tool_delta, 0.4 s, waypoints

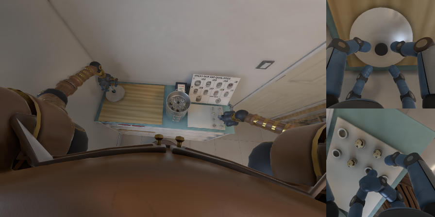R 561 955 297, 14 97 20, -37 24 -90, 96, tips 0 -141 158, 25 0 179, 0 -26 113, -25 0 179. L -520 927 627, 0 100 0, 64 0 -77, 64, tips 0 42 179, 41 0 179, 0 -41 179, -41 0 179. Base. Camera 1050, 0 92 40, 100 0 0

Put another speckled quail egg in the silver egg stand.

R500497514500500500499t500500500i500500500m500500500r500500500 L500500500500500500501t500500500i501500500m500500500r500500501 B500500500
